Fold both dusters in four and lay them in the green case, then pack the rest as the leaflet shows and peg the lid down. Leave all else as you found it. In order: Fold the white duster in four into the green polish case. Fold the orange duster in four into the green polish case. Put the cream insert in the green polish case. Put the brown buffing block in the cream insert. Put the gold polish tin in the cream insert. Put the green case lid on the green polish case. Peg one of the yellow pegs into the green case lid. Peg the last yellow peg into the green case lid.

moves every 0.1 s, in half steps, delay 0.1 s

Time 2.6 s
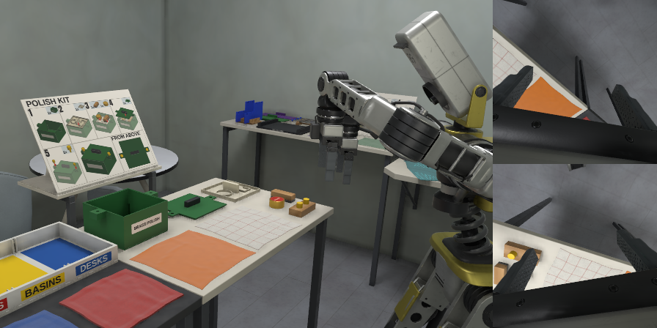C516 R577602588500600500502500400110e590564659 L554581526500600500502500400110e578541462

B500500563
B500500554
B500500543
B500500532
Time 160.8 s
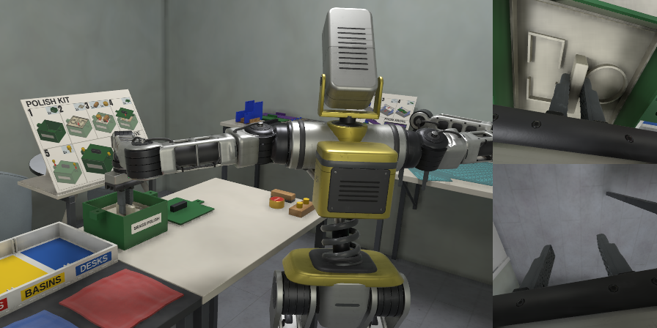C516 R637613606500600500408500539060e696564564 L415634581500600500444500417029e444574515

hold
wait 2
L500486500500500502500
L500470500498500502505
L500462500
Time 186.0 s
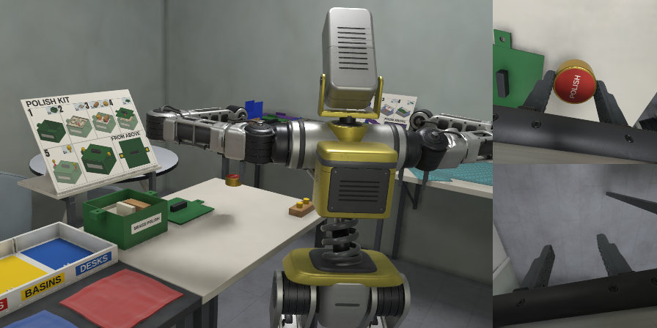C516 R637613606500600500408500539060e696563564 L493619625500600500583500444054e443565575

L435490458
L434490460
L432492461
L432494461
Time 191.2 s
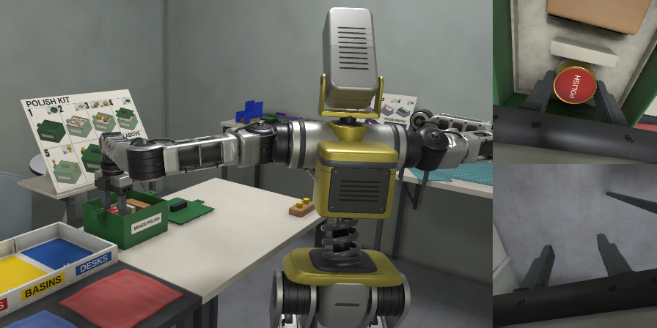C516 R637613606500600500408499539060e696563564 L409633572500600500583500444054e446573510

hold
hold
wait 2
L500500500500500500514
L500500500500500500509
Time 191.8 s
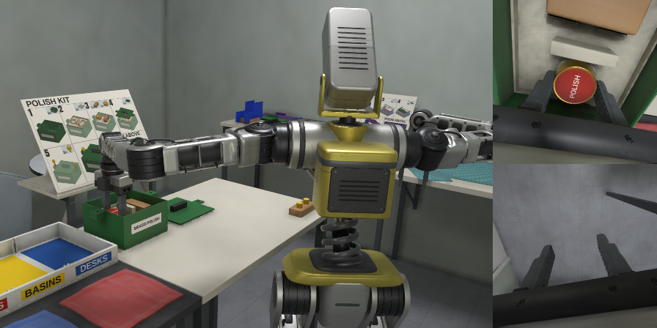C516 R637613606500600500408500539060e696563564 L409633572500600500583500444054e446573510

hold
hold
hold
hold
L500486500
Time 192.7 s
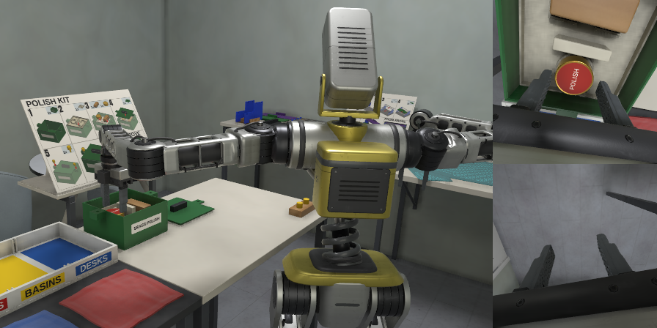C516 R637613606500600500408500539060e696563564 L409627572500600500583500444063e446572510

L521454528500500500496e493500513
L530466541
L535478551
L538490556
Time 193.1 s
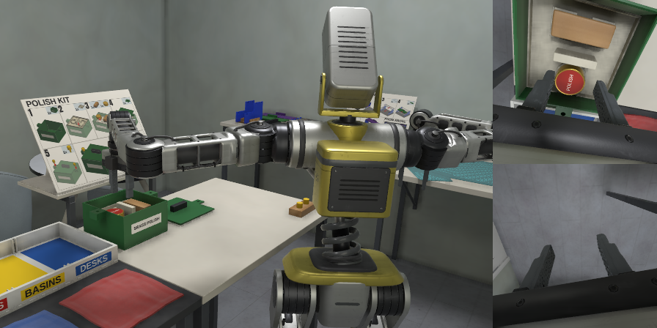C516 R637613606500600500408500539060e696563564 L416618580500600500583500444055e444571514

L538496560500500500495
L541500566
L545500570500500500497e481500550
L547500570
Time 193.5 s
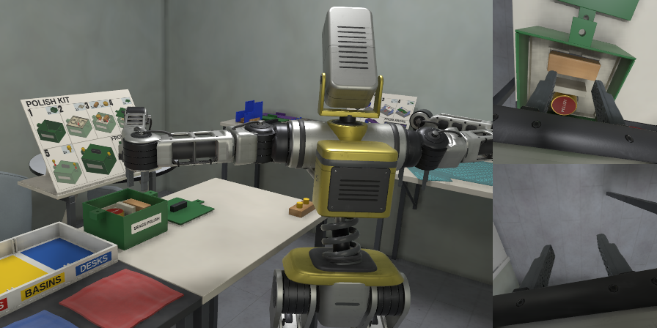C516 R637613606500600500408500539060e696563564 L423618592500600500583500444047e441570521

L547500568500500500497
L545500568
L545504566
L545510568
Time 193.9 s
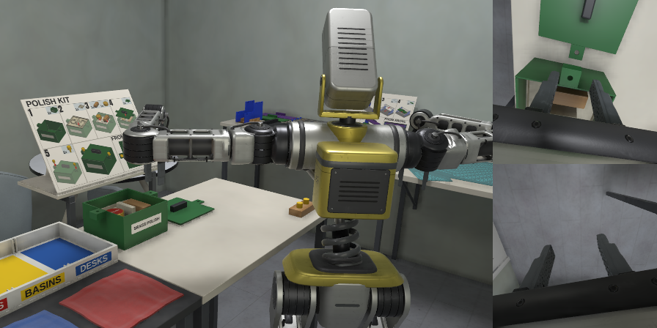C516 R637613606500600500408500539060e696563564 L433618606500600500583500444044e438569533

L545520568502500500496
L543528564
L538532556500500500500
L531532543
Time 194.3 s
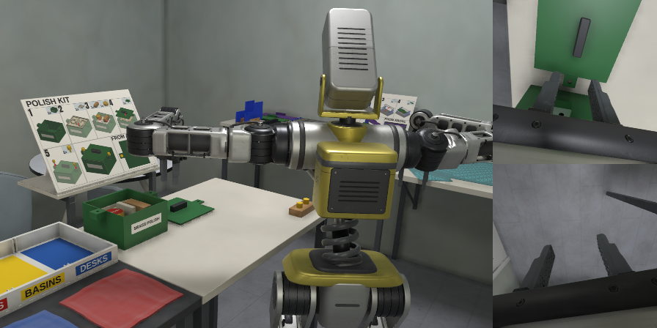C516 R637613606500600500408500539060e696563564 L443622620500600500583500444040e437568546

L521532532500500500497
L514536519
L511542513
L505540508
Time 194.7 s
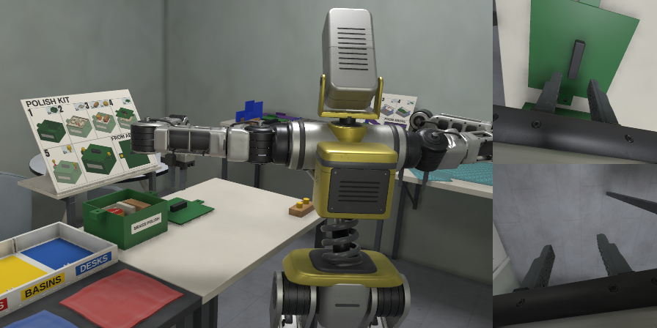C516 R637613606500600500408500539060e696563564 L448630626500600499583500444037e438569555

L503534506502500500500
L500520502
hold
hold
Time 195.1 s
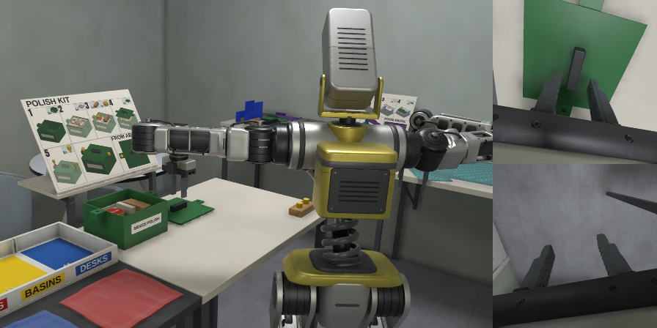C516 R637613606500600500408500539060e696563564 L448636627500600500583500444037e438570556

L500500500
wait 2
L500508502500500500503
L500518502500500500497
L498526502e501496510
L498530504500500500496
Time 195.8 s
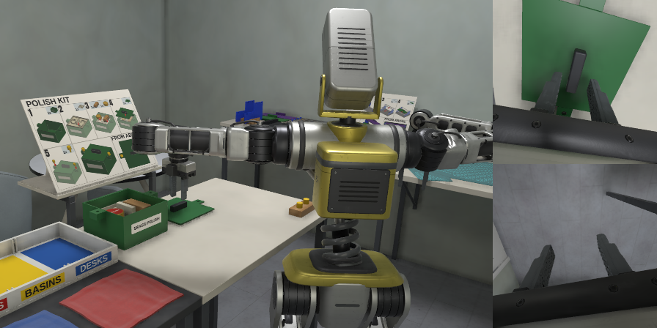C516 R637613606500600500408500539060e696563564 L448638627500600500583500444037e438570557

L500532502
L500534500
L500526500
L500520500
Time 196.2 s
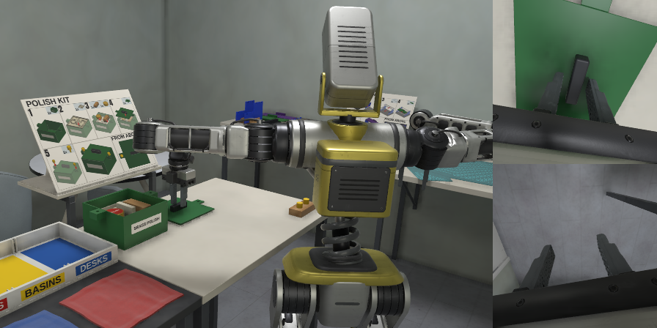C516 R637613606500600500408500539060e696562564 L448645628500600500583500444033e438570559

L500512500
hold
hold
hold
L502500502500500500486
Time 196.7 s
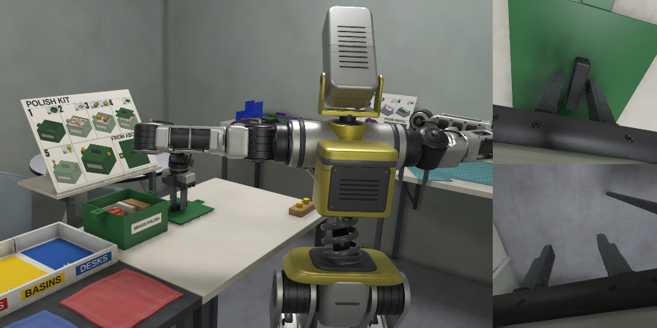C516 R637613606500600500408500539060e696562564 L448647628500600500583500444033e438571559

hold
L500500500
hold
L500500500500500500481
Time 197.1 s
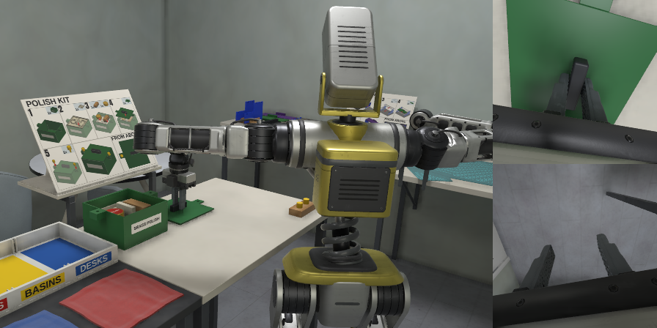C516 R637613606500600500408500539060e696562564 L448647628500600500583500444019e438571560

L500500500
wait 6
L503492506
L507484509
L510474515500500498500
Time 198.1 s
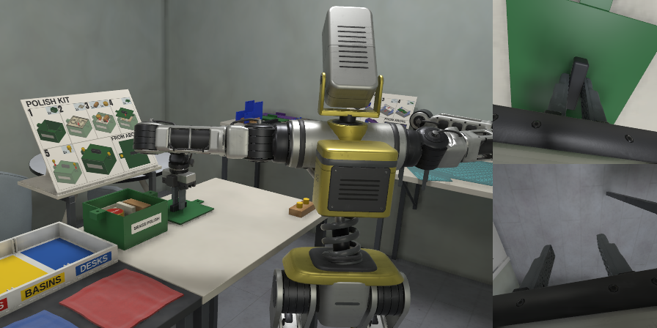C516 R637613606500600500408500539060e696562564 L448647628500600500583500444018e438571560

L512468517
L512466519
L512464519
L510460515
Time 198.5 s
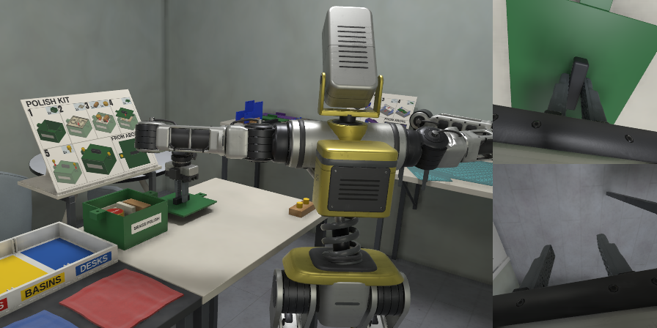C516 R637613606500600500408500539060e696562564 L451641631500600500583499444018e439570562

L507456511
L502448504
L498440498
L495440494
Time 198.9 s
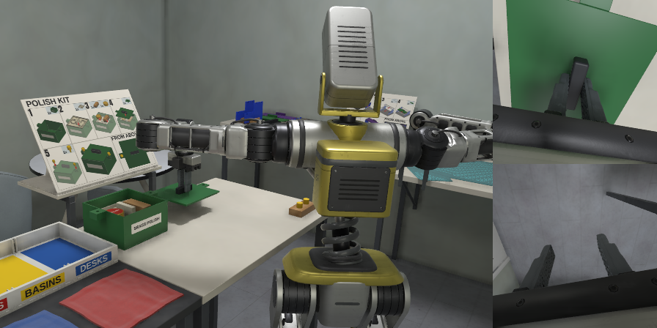C516 R637613606500600500408500539060e696562564 L452632634500600500583499444018e439569563

L495444492
L493458489
L486472483
L477480470
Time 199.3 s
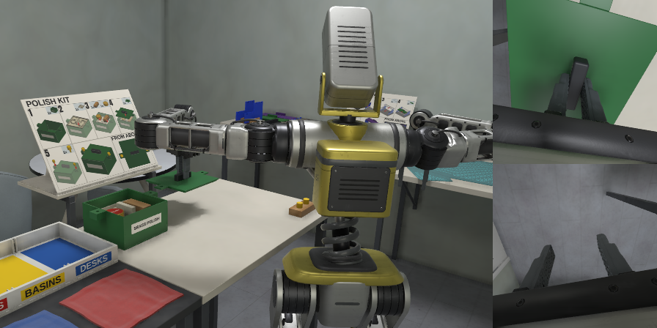C516 R637613606500600500408500539060e696562564 L451620632500600500583500444018e438567560

L469484457
L464488443
L462490438
L462492438e500510438
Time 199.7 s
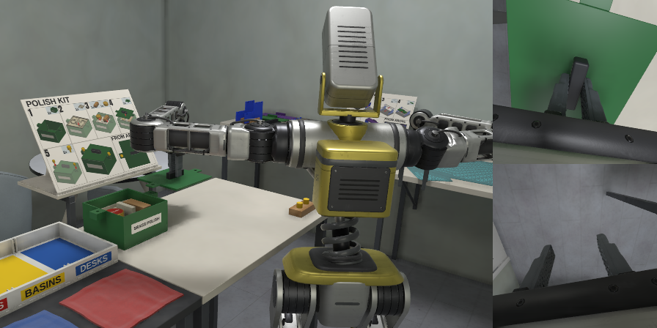C516 R637613606500600500408500539060e696562564 L445617624500600500583500444018e437567552

L462494442
L462496446
Re500498502 L463496448e505508449
L463500448
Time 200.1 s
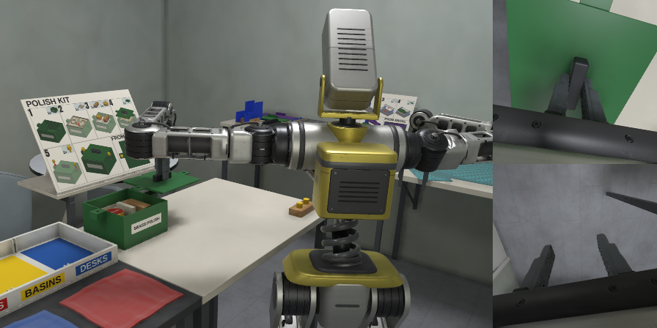C516 R637613606500600500408500539060e696563564 L435616610501600500583500444018e438569537

L463502450
L467502449
L469500449
L471500451e512510461
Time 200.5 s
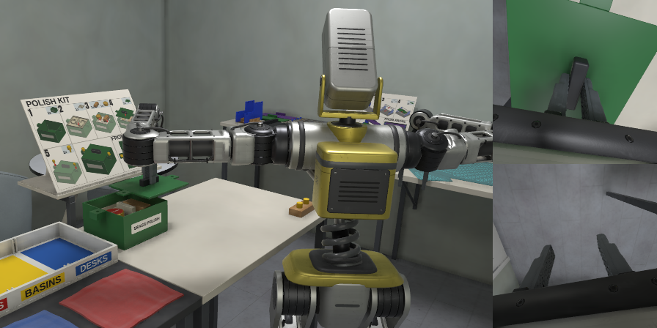C516 R637613606500600500408500539060e696563564 L427617599501600500583499444018e439570527

L471500455
L472500459
L474500462
L478500466
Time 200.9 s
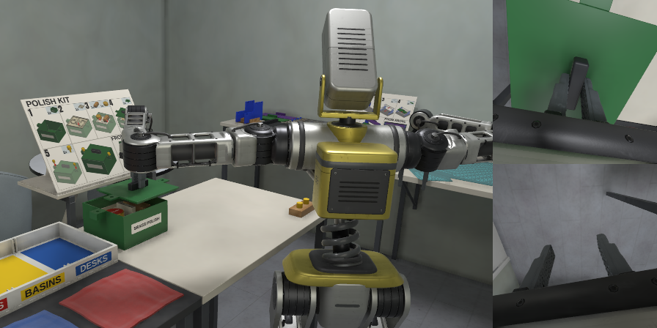C516 R637613606500600500408500539060e696564564 L422617590501600500583499444018e441571522

L481500470
L481506474
L484512480
L488516481e507508487
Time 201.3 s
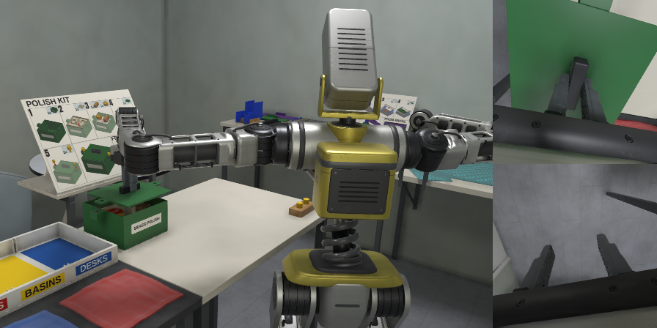C516 R637613606500600500408500539060e696564564 L417618584501600500583500444018e443571517

L490514485
L495508492
hold
L500498500
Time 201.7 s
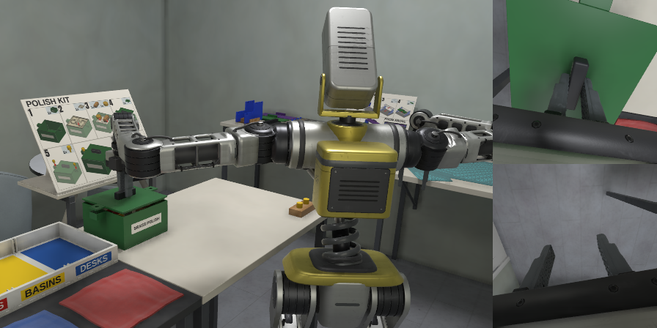C516 R637613606500600500408500539060e696563564 L415621581501600500583499444018e444572515

hold
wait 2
L502502502502498502500
L502504502
L500506500
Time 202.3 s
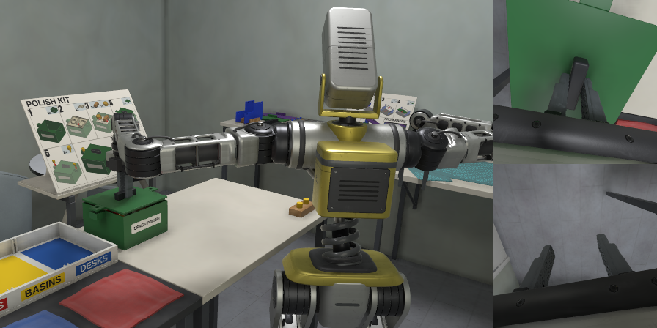C516 R637613606500600500408500539060e696563564 L415621581500600501583500445018e444572515

L500508502
L502508500
L502508500
L500510500
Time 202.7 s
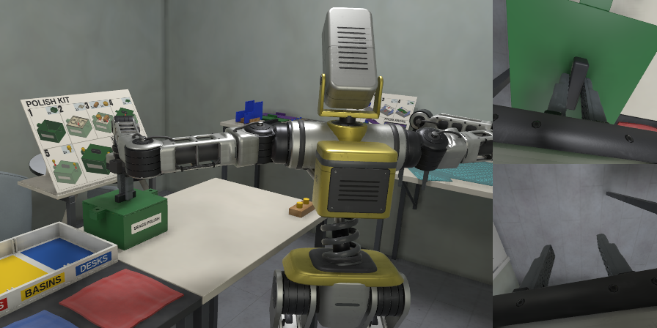C516 R637613606500600500408500539060e696563564 L415623581500600500583500445018e444572515

L500510500
L500500500
hold
hold
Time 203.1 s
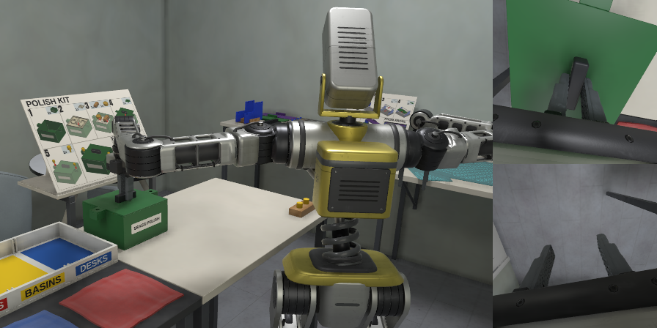C516 R637613606500600500408500539060e696563564 L415623581500600500584500445018e444572515

hold
hold
hold
L500500500500500500516
hold
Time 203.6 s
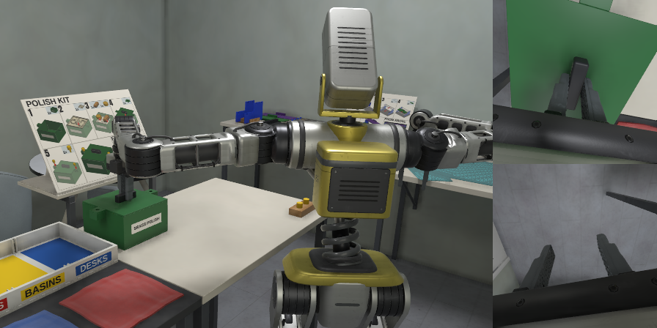C516 R637613606500600500408500539060e696563564 L415623581500600500583500445019e444572515

hold
L500500500502500500500
hold
hold
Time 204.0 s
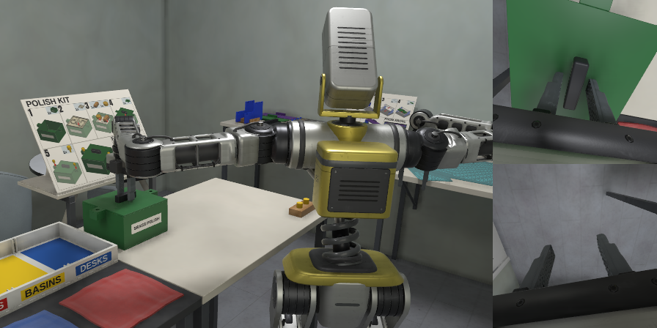C516 R637613606500600500408500539060e696563564 L415623581500600500583501445034e444572515

hold
L500484500500500500504
L498468500
L500464502498502500500
L504468504
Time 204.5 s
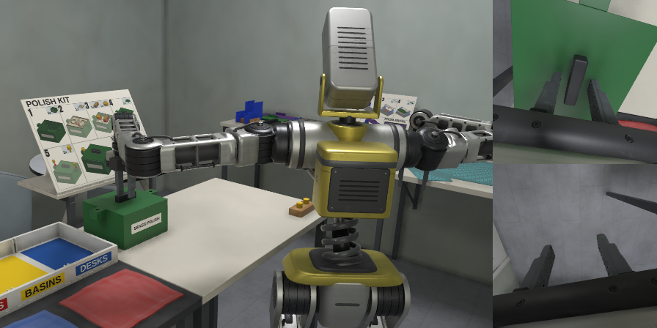C516 R637613606500600500408500539060e696563564 L415620581500600501583501445038e444572515

L515472513
L530476523
L548480533500500500503
L558484538e492504521
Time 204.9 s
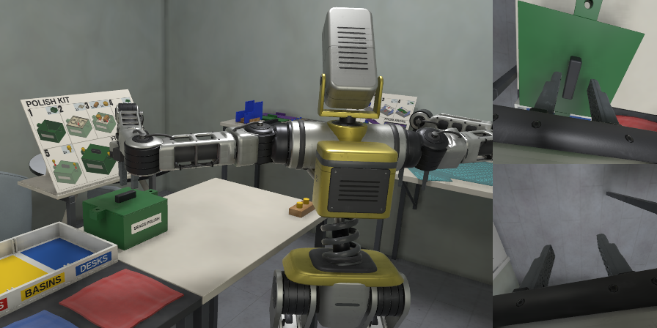C516 R637613606500600500408500539060e696563564 L419614584500600500583500444038e443571517

L558492538500500500495
L556498539500500500496
L558504538
L560504540
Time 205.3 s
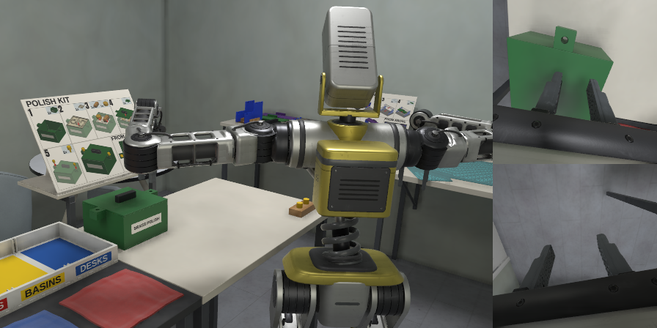C516 R637613606500600500408500539060e696563564 L431611592499600500583501444036e441571522

L563504542
L565502544
L567504547
L567506547
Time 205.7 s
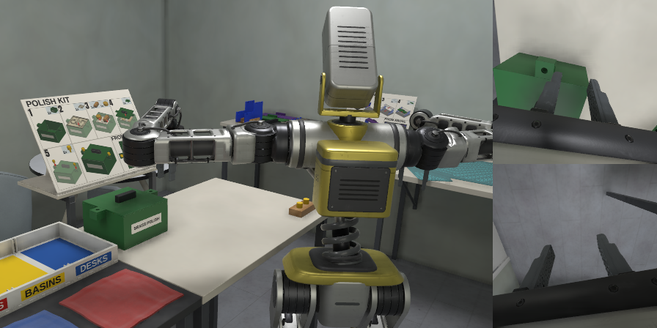C516 R637613606500600500408500539060e696563564 L444612600499600500583501444037e439569530

L569508547
L573506547500500498504
L575506547
L577504546502500500497
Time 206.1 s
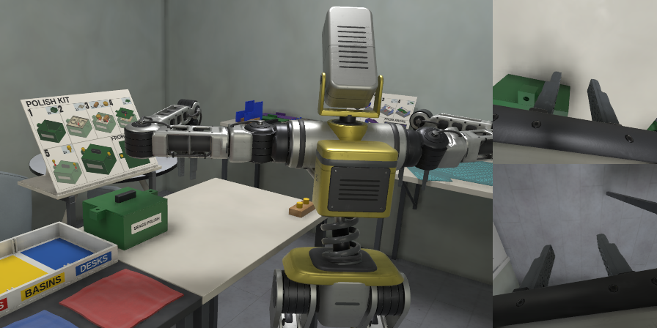C516 R637613606500600500408500539060e696563564 L460614610500600499583500444041e437567542

L579504544
L580504540
L580506538
L580508538
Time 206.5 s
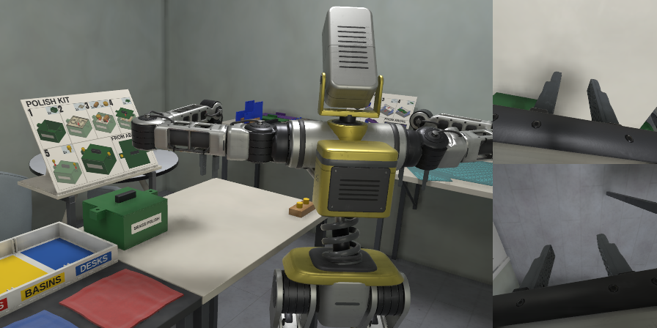C516 R637613606500600500408500539060e696563564 L477615619499600500583501444038e438566559

L580508534e524492578
L582510532
L584510532
L586510532e540494578
